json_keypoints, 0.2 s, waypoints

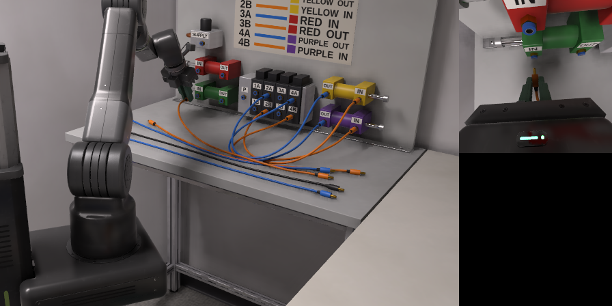R 476 604 66, 41 28 -87, 57 -82 0, 12. Base. Camera -150 -1106 565, 39 85 -36, 91 -41 4
{"arm": {"points": [427.0, 570.6, 170.7, 466.8, 617.5, 66.4, 485.2, 590.7, 66.4]}, "base": [0.0, 0.0, 0.000]}

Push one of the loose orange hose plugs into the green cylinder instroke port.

{"arm": {"points": [433.0, 574.1, 169.8, 477.7, 616.1, 66.2, 488.9, 599.3, 66.2]}, "base": [0.1, 0.1, 0.000]}
